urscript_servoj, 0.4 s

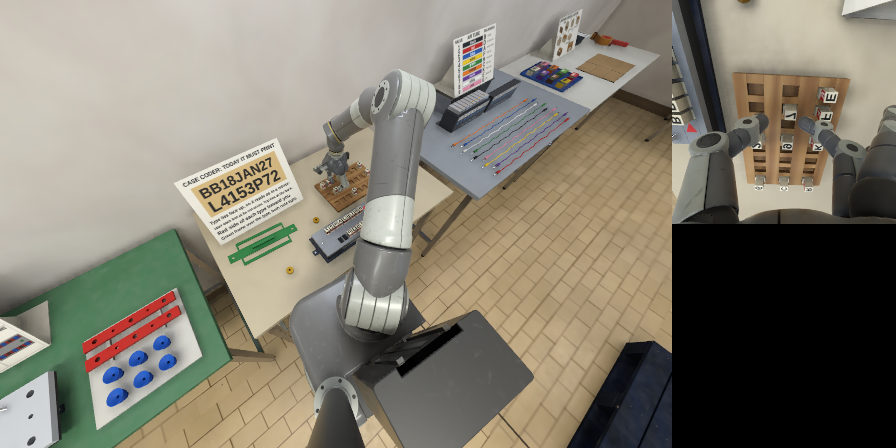R joints 43 51 28 92 -45 53 -22, 612 -230 87, 0 1 -100, 99 12 0, 39, tips 0 -33 175, 30 125 157, 0 30 178, -30 124 157. Torso joints 898. Base. Camera 0 122 872, 46 -26 -85, -50 -87 0
servoj([0.7468, 0.8954, 0.4915, 1.6026, -0.7813, 0.9164, -0.3865])
rq_move(189)
set_thumb([0.000, -0.033, 0.175])
set_index([0.030, 0.125, 0.157])
set_middle([0.000, 0.030, 0.178])
set_ring([-0.030, 0.124, 0.157])
set_torso([0.898])
set_base([0.000, 0.000, 0.0000])

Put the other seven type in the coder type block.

servoj([0.7370, 0.9493, 0.4929, 1.5542, -0.8127, 0.9064, -0.3671])
set_torso([0.897])
